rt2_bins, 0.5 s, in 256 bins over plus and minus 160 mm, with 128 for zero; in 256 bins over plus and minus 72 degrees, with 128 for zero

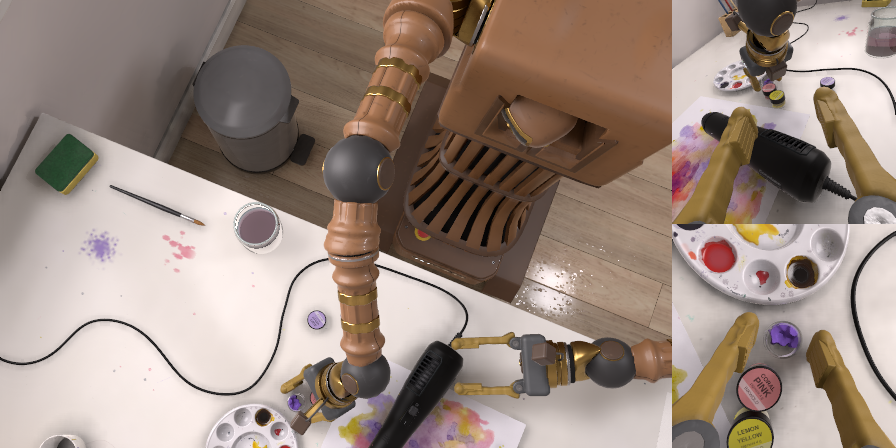R 688 -201 777, 44 -37 -82, -63 -77 1, 43. L 530 13 902, 40 -88 -24, -90 -43 5, 50. Camera 576 -179 1910, -17 -7 -98, -39 92 0

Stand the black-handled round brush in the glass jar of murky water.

0 114 104 194 130 128 117 146 128 128 128 128 128 128 128
